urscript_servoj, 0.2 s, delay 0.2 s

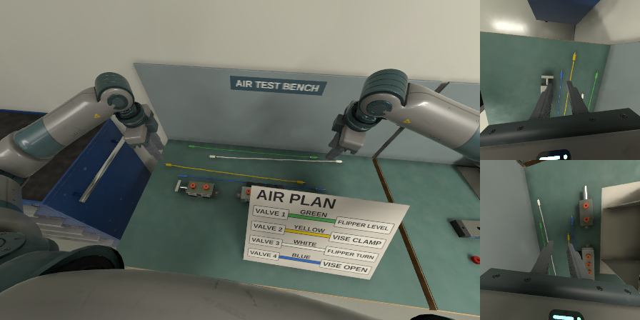R joints 73 45 -70 125 -110 101 -3, 556 -215 263, 25 -3 -97, -95 21 -25, 34. L joints 39 61 -35 127 -108 104 -23, 486 369 215, 11 -2 -99, 95 28 10, 34. Torso joints 870. Base. Camera 128 14 726, 59 10 -80, 18 -98 0
servoj([1.2769, 0.7859, -1.2258, 2.1824, -1.9265, 1.7669, -0.0598]) # right
rq_move(187) # right
servoj([0.6860, 1.0697, -0.6098, 2.2143, -1.8859, 1.8216, -0.3974]) # left
rq_move(188) # left
set_torso([0.870])
set_base([0.000, 0.000, 0.0000])

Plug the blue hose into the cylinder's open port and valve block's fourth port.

servoj([1.3236, 0.6717, -1.5817, 2.0133, -2.0235, 1.7899, -0.1434]) # right
servoj([0.9046, 0.8921, -1.0977, 2.0767, -2.1279, 1.9529, -0.3382]) # left
set_base([0.000, 0.000, -0.0002])
